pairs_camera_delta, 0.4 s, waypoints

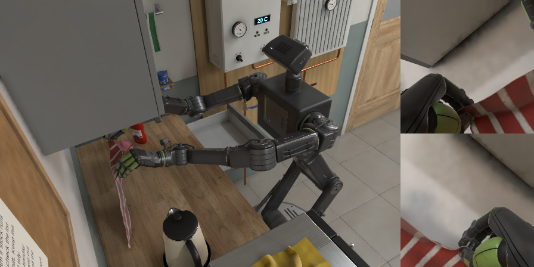R -348 23 1205, -51 83 20, -68 -25 -69, 0, tips 15 45 122, 22 57 125, 4 56 124, -13 52 122, -27 54 109. L -277 129 1079, -79 61 0, 45 59 67, 0, tips 15 -49 121, 24 -53 126, 5 -53 124, -13 -47 122, -27 -50 109. Base. Camera 2002, -9 -78 -62

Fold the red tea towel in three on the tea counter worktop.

R: position x=+36 y=+14 z=+34 rotation rx=+2.6 ry=+1.8 rz=-4.1 thumb thumb_x=+2 thumb_y=+12 thumb_z=-5 index index_x=-1 index_y=-9 index_z=-4 middle middle_x=+0 middle_y=-3 middle_z=-1 ring ring_x=+0 ring_y=+0 ring_z=+0 little little_x=+0 little_y=+0 little_z=+0 | L: position x=+33 y=+21 z=+33 rotation rx=+1.8 ry=+3.7 rz=-3.8 thumb thumb_x=+3 thumb_y=-19 thumb_z=-10 index index_x=-4 index_y=+17 index_z=-7 middle middle_x=+0 middle_y=+6 middle_z=-3 ring ring_x=+0 ring_y=+0 ring_z=+0 little little_x=+0 little_y=+0 little_z=+0 | base forward=+0 left=+0 turn_left=+0.0
